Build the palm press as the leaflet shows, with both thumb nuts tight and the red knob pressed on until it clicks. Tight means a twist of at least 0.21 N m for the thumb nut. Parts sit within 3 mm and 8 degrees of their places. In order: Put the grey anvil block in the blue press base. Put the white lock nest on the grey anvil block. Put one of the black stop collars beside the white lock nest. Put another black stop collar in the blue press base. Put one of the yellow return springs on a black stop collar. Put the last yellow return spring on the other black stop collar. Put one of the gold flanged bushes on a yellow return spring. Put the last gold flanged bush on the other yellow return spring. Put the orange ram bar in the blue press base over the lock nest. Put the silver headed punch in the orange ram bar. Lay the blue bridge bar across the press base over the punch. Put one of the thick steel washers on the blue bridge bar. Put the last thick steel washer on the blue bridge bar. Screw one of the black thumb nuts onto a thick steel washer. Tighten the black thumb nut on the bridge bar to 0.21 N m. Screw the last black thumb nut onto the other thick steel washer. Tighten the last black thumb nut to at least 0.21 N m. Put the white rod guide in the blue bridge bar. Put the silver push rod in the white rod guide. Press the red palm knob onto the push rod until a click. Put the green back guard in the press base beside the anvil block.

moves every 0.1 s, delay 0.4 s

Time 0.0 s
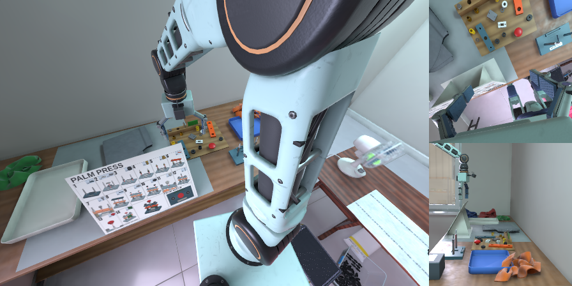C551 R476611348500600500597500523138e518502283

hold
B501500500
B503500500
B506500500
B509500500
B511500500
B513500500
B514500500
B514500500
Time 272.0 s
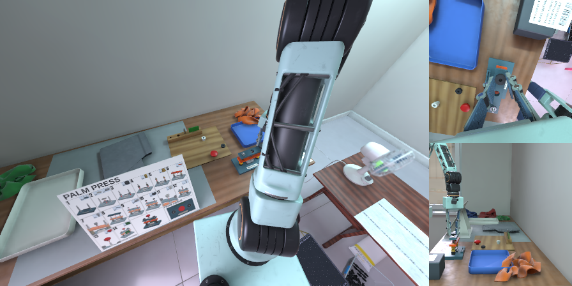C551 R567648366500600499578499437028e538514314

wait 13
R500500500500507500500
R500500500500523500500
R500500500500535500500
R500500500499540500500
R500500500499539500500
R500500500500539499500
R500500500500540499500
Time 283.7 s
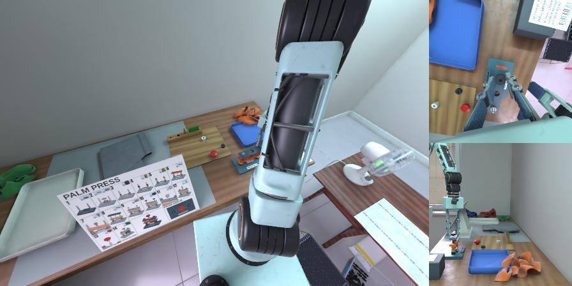C551 R567648366500600499578499437028e538514314

R500500500500540499500
R500500500500539499500
R500500500500539500500
R500500500499539500500
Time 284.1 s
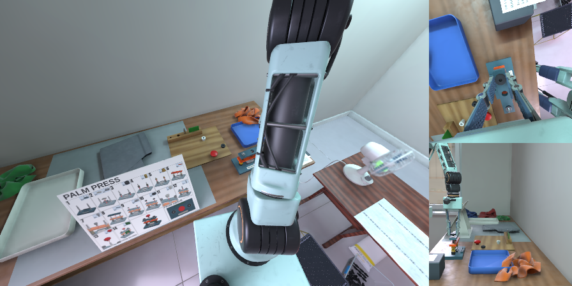C551 R566648365499600499536499407028e535515315

R500500500499539499500
R500500500499540499500
R500500500500539500500
R500500500500539500500
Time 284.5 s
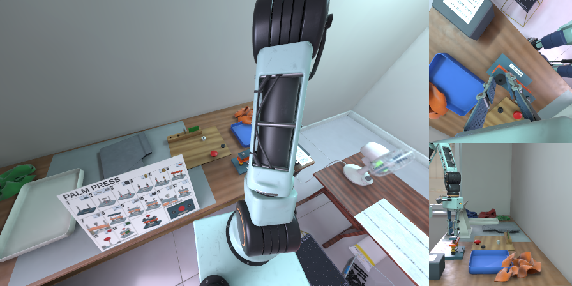C551 R564648365499600499477499403028e530516317

R500500500500540499500
R500500500499539499500
R500500500499539499500
R500500500500539500500
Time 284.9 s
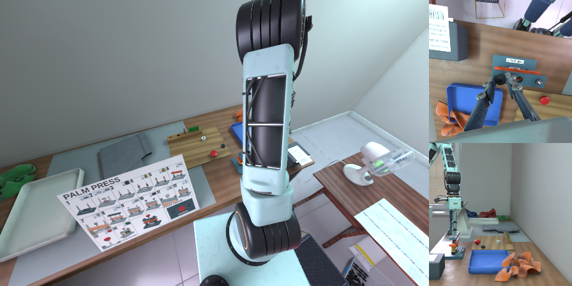C551 R563648366499600499426499433028e525518319

R500500500500540499500
R500500500500539499500
R500500500500539499500
R500500500500539499500
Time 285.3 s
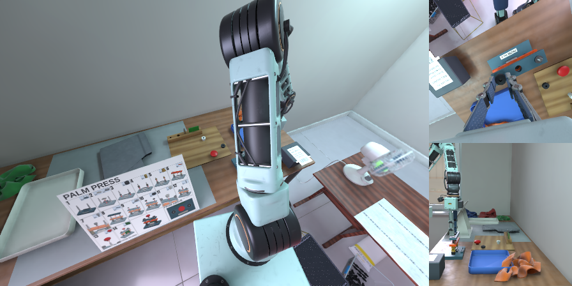C551 R563649367499600499401499487028e519520321

R500500500499532499500
R500500500499516500500
hold
hold
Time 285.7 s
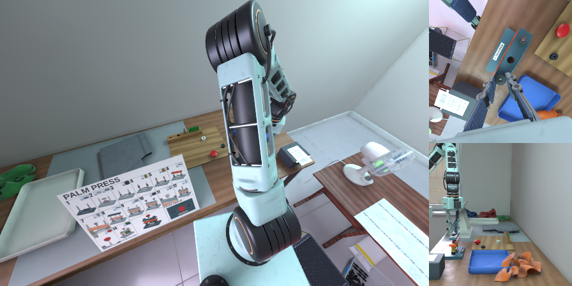C551 R563649369499600500410499544028e514523323

R500500500500500500516
hold
hold
hold
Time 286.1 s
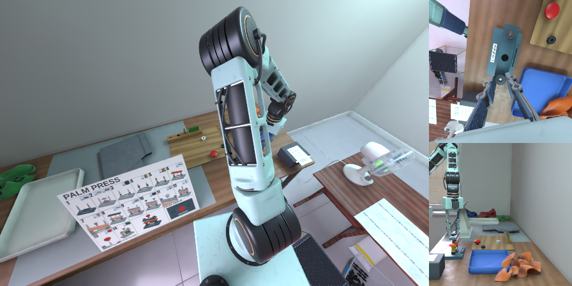C551 R563649369499600499422499563028e511525325

hold
hold
hold
hold
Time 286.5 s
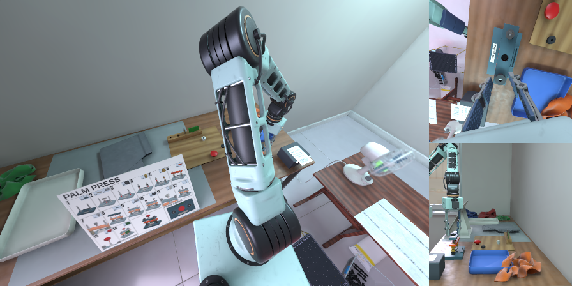C551 R564649369499600500422499563044e511525325

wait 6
R500500500500494500500
R500500500500482500500
R500500500500473500500
R500500500500469500500
R500500500500469501500
R500500500500470501500
R500500500501470500500
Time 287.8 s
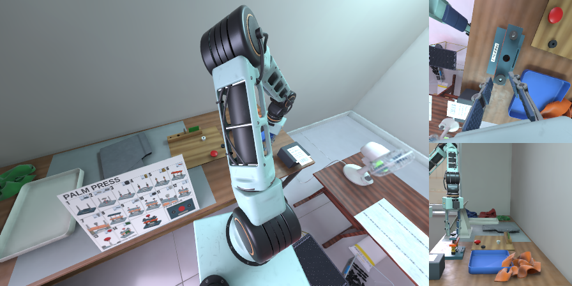C551 R563649369499600499418500557044e512524324

R500499500501470500500
R500500500500470500500
R501500501500470500500
R500500500500470500500
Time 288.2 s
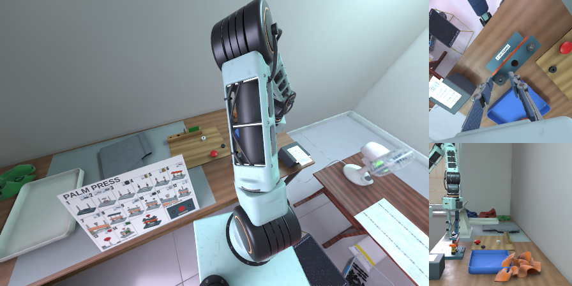C551 R563649368499600499400499509044e516522323

R500500499500469501500
R500500500500470501500
R500500500500470500500
R499500500500470500500
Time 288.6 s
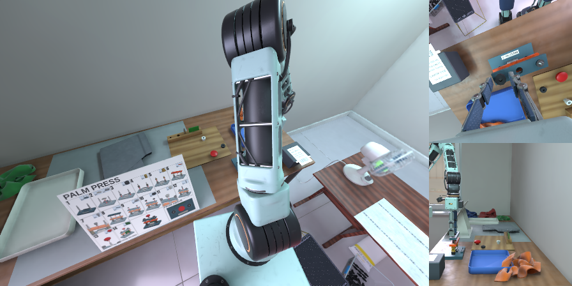C551 R563649367499600499407499464044e521519321

R499500500500469500500
R501499500500469500500
R501500500500470501500
R500500500500470501500
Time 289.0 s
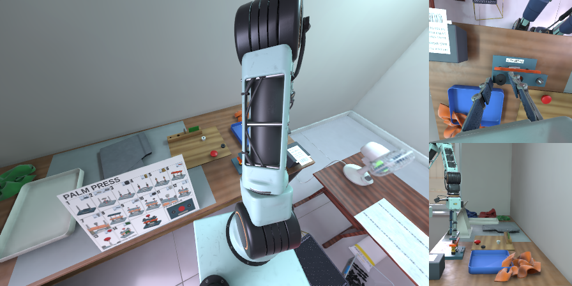C551 R563649366500600498433498426044e525518319

R500500500500470500500
R499500500500469500500
R500500500500470501500
R501500500500470501500
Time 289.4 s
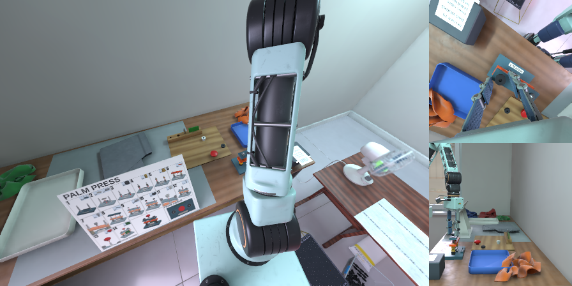C551 R564649365500600498474498404044e529516318

R500500500500470500500
R500500500500469500500
R500500500500469500500
R501500500500470501500
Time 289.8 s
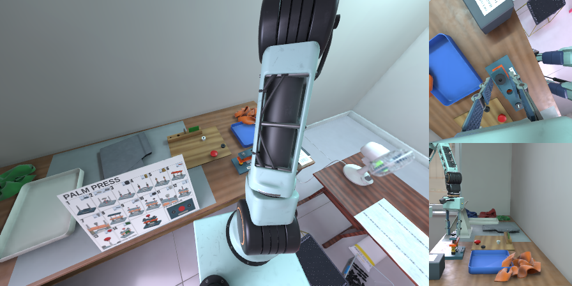C551 R565649365500600498520498402044e533515316

R500500499500476501500
R500500500500488500500
R499500500
R499500500500500500500
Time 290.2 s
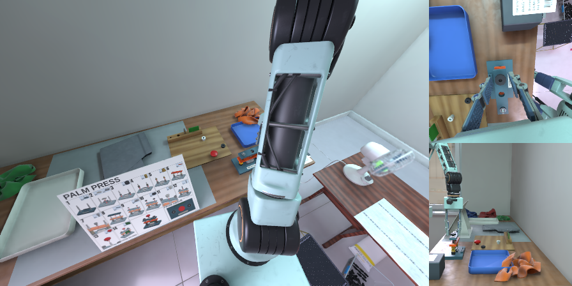C551 R567649365501600498562498422044e536514315

R500500500
hold
hold
hold
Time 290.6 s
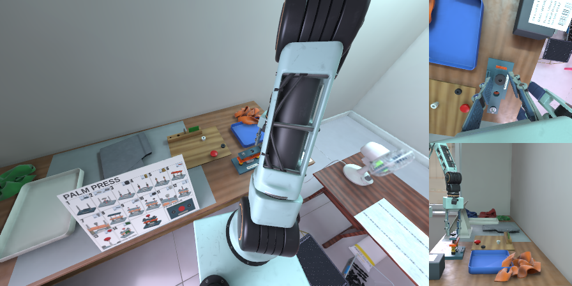C551 R567649366501600499578499437044e538514314

R500500500500500500460
R500500500500500500460
R500500500500500500460
R500500500500500500467
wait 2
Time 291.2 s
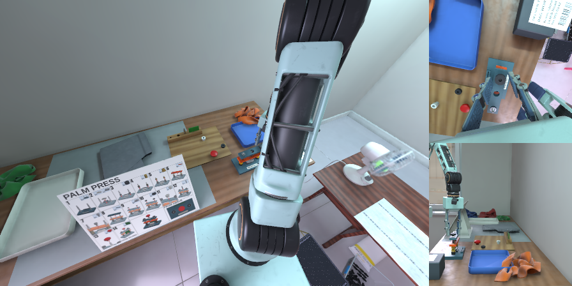C551 R567649366500600499578499437043e538514314

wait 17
R500500500500508500500
R500500500500523500500
R500500500500535500500
R500500500500539499500
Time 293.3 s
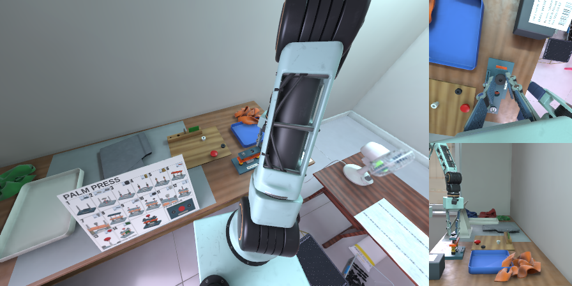C551 R567649366500600499578499437028e538514314

R500500500500540499500
R500500500500539499500
R500500500500539500500
R500500500500540500500
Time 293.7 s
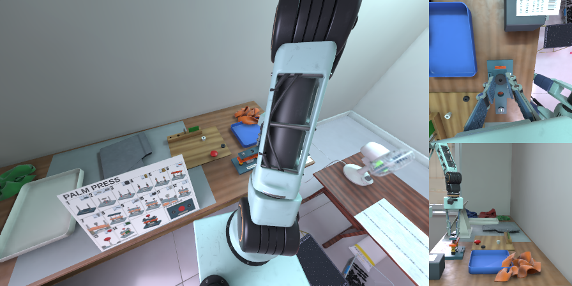C551 R566649365500600499556499417028e536515315

R500500500499539499500
R500500500499540499500
R500500500500539499500
R500500500500539500500
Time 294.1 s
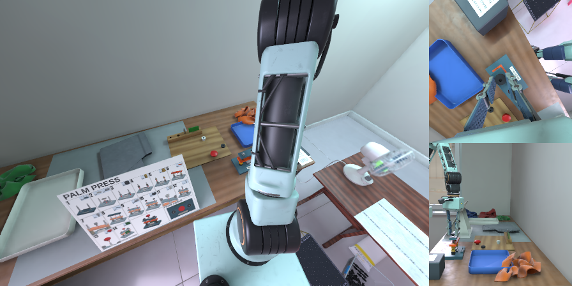C551 R565649365500600499498499400028e531516317

R500500500500539500500
R500500500499539499500
R500500500499539499500
R500500500500539500500
